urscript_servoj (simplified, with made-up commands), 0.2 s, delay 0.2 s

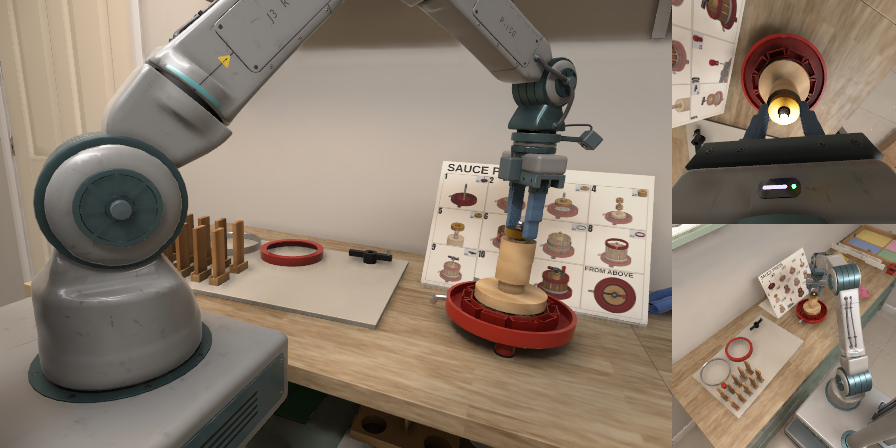R joints 33 37 -9 82 6 61 18, 516 -365 190, 0 0 -100, -87 -49 0, 43. Torso joints 579. Base. Camera -193 -337 344, 89 38 -24, 41 -91 4
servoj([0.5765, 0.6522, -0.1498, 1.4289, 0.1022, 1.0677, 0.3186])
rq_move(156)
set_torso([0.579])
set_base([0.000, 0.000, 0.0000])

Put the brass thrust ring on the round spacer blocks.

servoj([0.5744, 0.6605, -0.1494, 1.4377, 0.1029, 1.0500, 0.3200])
rq_move(179)
set_base([0.000, 0.000, -0.0003])
